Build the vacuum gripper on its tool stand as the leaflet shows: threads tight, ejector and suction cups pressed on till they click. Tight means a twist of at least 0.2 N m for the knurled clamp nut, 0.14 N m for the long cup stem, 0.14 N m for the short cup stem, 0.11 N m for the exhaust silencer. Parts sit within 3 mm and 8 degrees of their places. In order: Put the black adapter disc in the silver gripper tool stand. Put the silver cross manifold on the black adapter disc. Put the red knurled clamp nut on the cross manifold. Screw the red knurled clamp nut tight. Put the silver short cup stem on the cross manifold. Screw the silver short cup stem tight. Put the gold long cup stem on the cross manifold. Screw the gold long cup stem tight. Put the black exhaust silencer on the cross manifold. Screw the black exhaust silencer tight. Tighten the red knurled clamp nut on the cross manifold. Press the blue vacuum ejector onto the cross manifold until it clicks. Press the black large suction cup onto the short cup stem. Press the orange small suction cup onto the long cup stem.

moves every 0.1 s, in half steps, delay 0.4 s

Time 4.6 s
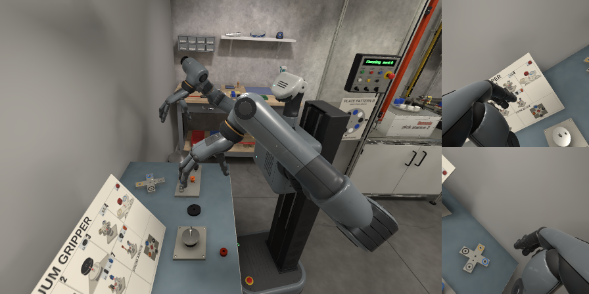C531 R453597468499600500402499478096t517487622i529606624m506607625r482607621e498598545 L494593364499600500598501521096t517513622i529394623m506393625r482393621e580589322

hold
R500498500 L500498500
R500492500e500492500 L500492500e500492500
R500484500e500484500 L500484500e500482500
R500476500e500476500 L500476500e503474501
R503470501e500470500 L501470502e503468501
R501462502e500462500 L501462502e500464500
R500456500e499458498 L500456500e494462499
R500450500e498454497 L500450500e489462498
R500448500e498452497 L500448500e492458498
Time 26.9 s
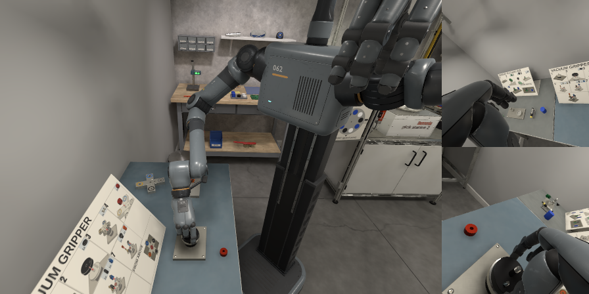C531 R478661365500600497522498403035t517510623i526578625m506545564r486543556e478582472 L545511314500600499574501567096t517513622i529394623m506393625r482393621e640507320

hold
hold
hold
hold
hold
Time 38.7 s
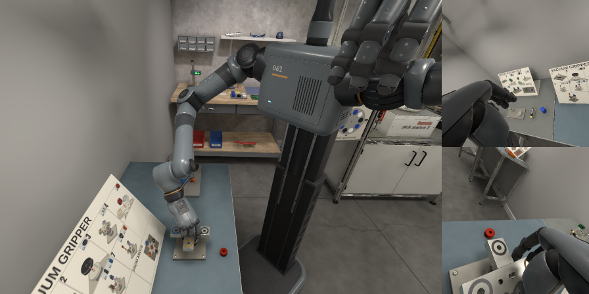C531 R479657364500600501561500421034t517509624i526572625m506545563r486543556e471575462 L545511314500600499574501567096t517513622i529394623m506393625r482393621e640508320

Rt500498500i500501500
Rt500498500i500501500
Rt500495500i500505500m500500501r500500501
Rt500491500i501515500m500499505r500499505
R500500500t500494500i501515499m500500506r500497506
Rt501499500i501509500m500500506r500498507
Rt500503500i500501500m500500506r500499505
Rt501505500m500500505r500500504
Rm500500504
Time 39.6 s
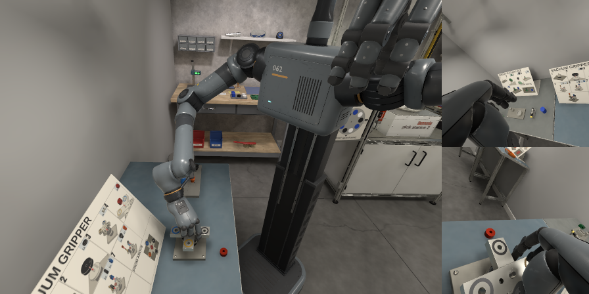C531 R479657364501600501561500421044t516502624i527581625m506544565r487542558e471575462 L545511313500600499574501567096t517513622i529394623m506393625r482393621e640508320

Rt500502500m500500502
hold
hold
R500496500
R500474500
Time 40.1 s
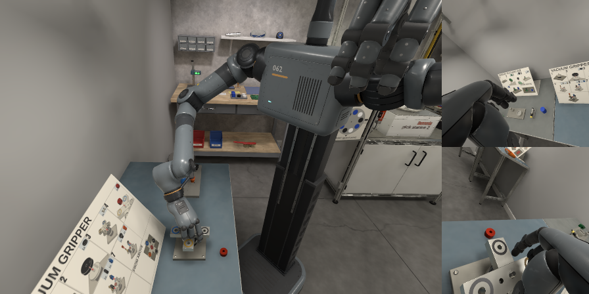C531 R479657364500600501561500421046t517504624i527589625m506544574r487540566e471575462 L545511313500600499574501567096t517513622i529394623m506393625r482393621e640507320

R500452500
R500450500
R501466502
R500482500
hold
hold
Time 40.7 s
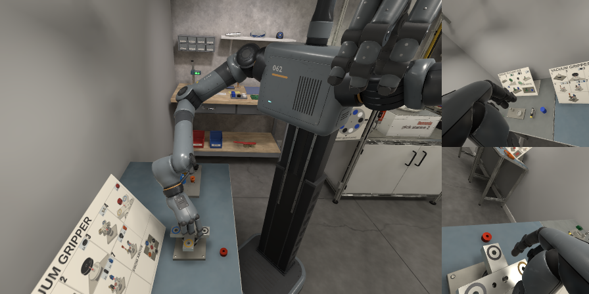C531 R479651364500600500561500421046t517504624i527589625m506544575r487540566e469573463 L545511313500600500574501567096t517513622i529394623m506393625r482393621e640507320

R500500500
hold
Rt500499500i500502500m500500503
Rt500494500i501508500m500504520
Rt500488499i501510500m500521540
Rt500486498i501514498m500554544
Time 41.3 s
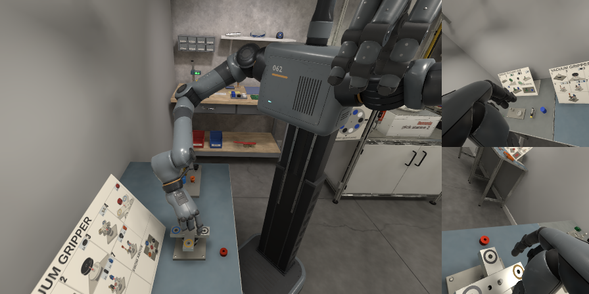C531 R479647364500600501561500421046t517504624i527589625m506544575r487540566e468571465 L545511313500600500574501567096t517513622i529394623m506393625r482393621e640508320

Rt500489498i501510498m500554529
Rm500541510
Rm500519500
Ri500501500
hold
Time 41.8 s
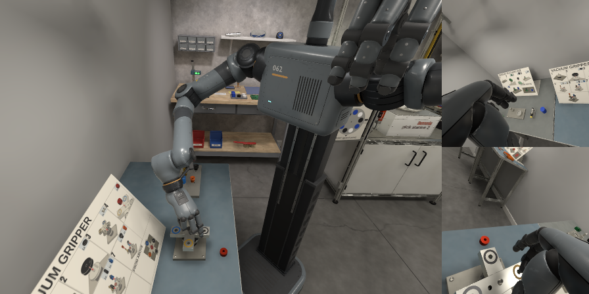C531 R479647364500600501561500421082t517491623i529602624m506577622r487540566e468571465 L545511313500600499574501567096t517513622i529394623m506393625r482393621e640507320

hold
hold
hold
hold
hold
hold
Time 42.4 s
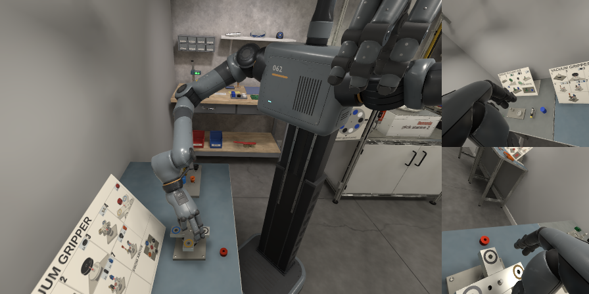C531 R479647364500600501561500421096t517487622i529606623m506607624r487540566e468571465 L545511314500600499574501567096t517513622i529394623m506393625r482393621e640507320

hold
R517486496500498500500t500512502i499495501m500494500
R539478491498496501500t500518502i499489501m500489500
R573494483498494501500t500517501i499489501m500488500
R601520479500494500500t500512500i499488500m500488500
R609546476498494501500t500511500i499488500m500488500
R598564478498494501500t500510500i499488500m500488500
R569574485498494501500t500509500i499488500m500488500
R538574492t500503500i501500500m500501500
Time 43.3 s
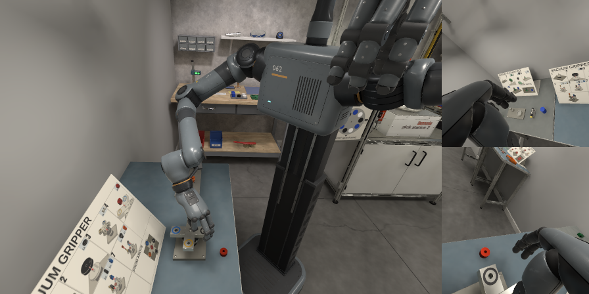C531 R490646362500600500564500423074t517504624i528595625m506596624r487540566e469572464 L545511314500600499574501567096t517513622i529394623m506393625r482393621e640507320

R516560499t500508499i500498500m500499500r500500499
R506540501t500502500i500496500m500496500r500500501
R500518500i500495500m500495500
R498506501i500496500m500495500r500500501
R500500500t500504500
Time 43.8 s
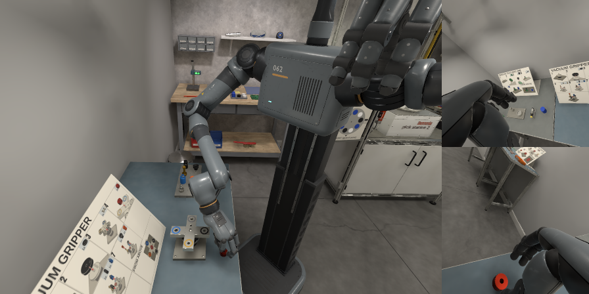C531 R509664357499600500567500426050t517516624i527581625m506583625r487540566e478583456 L545511313500600499574501567096t517513622i529394623m506393625r482393621e640508320

Rt501511498i500495499m500495499r500500497
R500500500499500498500t500501500i500497500m500497500r500501500
R500508500497500495500t500499500m500499500
R498518501493500493500t500502500i500497500m500497500r500500499
R499522503t500503500i500496500m500496500r500500501
R500518500i500495500m500495500
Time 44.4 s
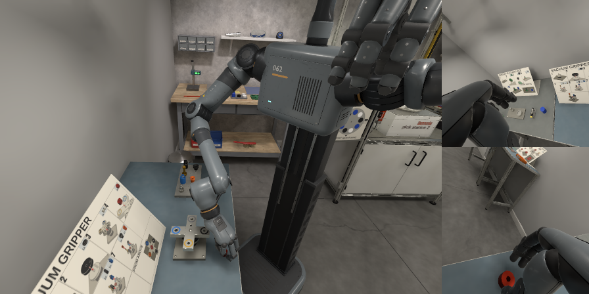C531 R510667357499600499567500426037t517522623i526576625m506576624r487540566e480585454 L545511313500600499574501567096t517513622i529394623m506393625r482393621e640507320

R500510500t500502500i500496500m500496500r500500501
Rt500502500i500495500m500495500
Ri500495500m500495500
Rt500503500i500495500m500495500
Ri500495500m500495500
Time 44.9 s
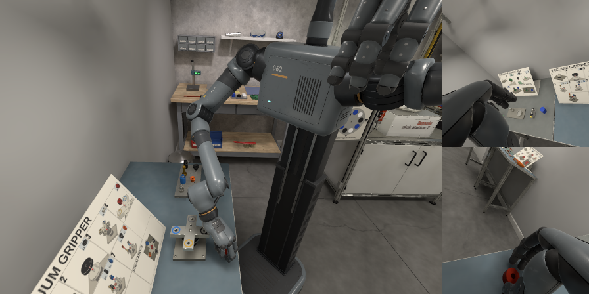C531 R509672357503600496567495426029t517525623i526570625m506571624r487541567e481586454 L545511314500600499574501567096t517513622i529394623m506393625r482393621e640507320

Rt500498500i500499500m500495500
Rt500499500i500499500m500499500
R500502500t500506499i500497499m500499499r500500499
Rt501513497i500494498m500497498r500500497
hold
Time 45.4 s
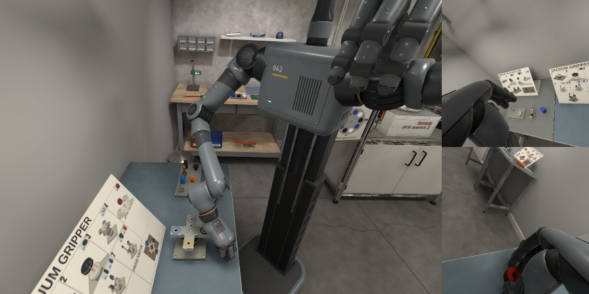C531 R510672357503600496567495426021t517527623i525564625m506564625r487540567e481586454 L545511314500600499574501567096t517513622i529394623m506393625r482393621e640507320

R501498502499498498500r500500497
R503484508500488500500t501511497i499493498m500495498r500500497
R503466519500476500500r500500497
R508456538501456502500t501512497r500500497
R509454554501436502500t502513497i499492498r500500497
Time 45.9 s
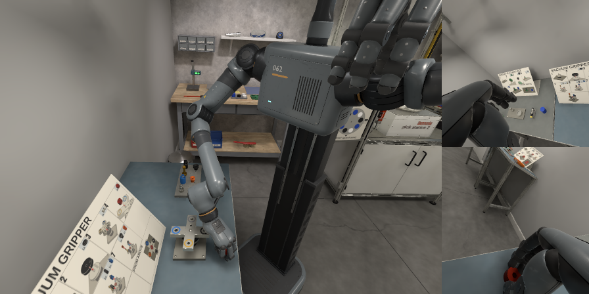C531 R509672357503600496567495426019t517528623i525563625m506563624r487541564e481586454 L545511314500600499574501567096t517513622i529394623m506393625r482393621e640507320

R505452559501424502500m500494498
R496452553503418501500r500501497
R477452537504416499500
R453454519504418499500
R432454499503420498500m500495498r500501499
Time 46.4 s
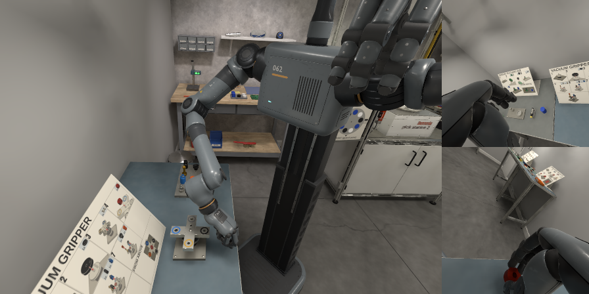C531 R511663365503600497587496451018t516528623i525563625m506563624r487541560e475580455 L545511314500600499574501567096t517513622i529394623m506393625r482393621e640507320

R418456485503424498500
R410462473502430499500e508462411
R411474470503436501500e517466410
R423492474503446501500
R441512479503458501500
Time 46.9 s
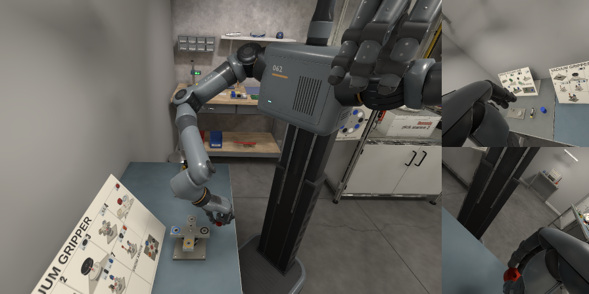C531 R502651373503600500597497523018t517528623i525563625m506562624r487542557e470570444 L545511314500600499574501567096t517513622i529394623m506393625r482393621e640507320

R465522487501474502500
R485524495501488502500
R496514501
hold
hold
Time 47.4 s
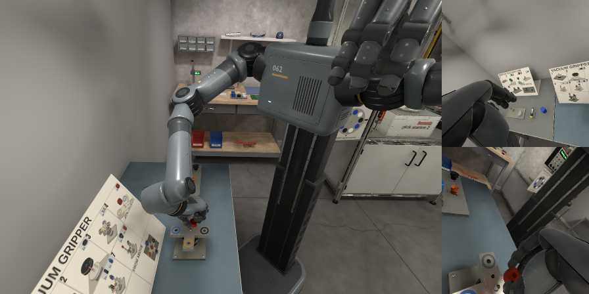C531 R481647366504600503572495570018t517528623i525563625m506562624r486542557e475564423 L545511313500600499574501567096t517513622i529394623m506393625r482393621e640508320

hold
hold
R500502500
R500504500499500503500
R501506502
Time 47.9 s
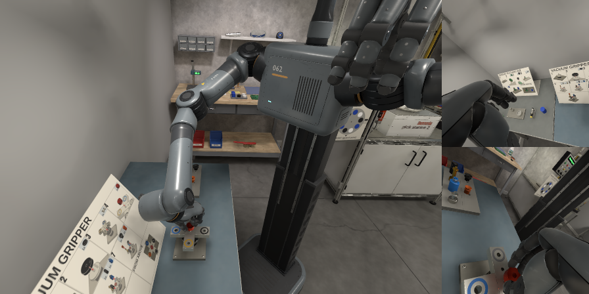C531 R480650366504600504568495573018t517528623i525563625m506562624r486542557e478565420 L545511314500600499574501567096t517513622i529394623m506393625r482393621e640507320

R501508502
R500510500
R500510500
R500508500
R500508500
